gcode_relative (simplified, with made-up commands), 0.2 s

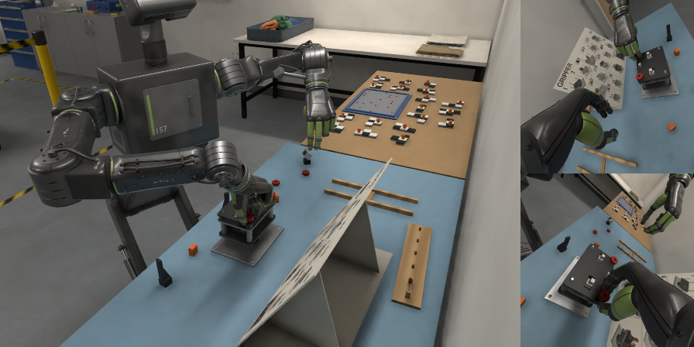R 435 1 132, 0 1 -100, -35 94 1, 20, tips 15 28 124, 24 63 125, 6 63 126, -10 40 66, -21 39 59. L 365 272 214, 1 0 -100, -80 60 -1, 30, tips 16 -24 124, 23 -69 126, 6 -69 126, -9 -40 66, -21 -39 60. Base. Camera 1053 -429 673, -69 52 -50, 61 79 -2

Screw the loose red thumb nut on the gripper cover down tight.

T1 G91 G1 X0.0 Y-0.4 Z-0.1 A0.0 B-0.2 C-2.4 S17.0
T1 M100 (thumb) 0.4 4.4 -0.8
T1 M100 (index) -0.5 1.1 0.1
T1 M100 (middle) 0.0 -3.7 -1.3
T2 G91 G1 X0.0 Y0.0 Z0.0 A0.0 B0.0 C0.0 S29.2
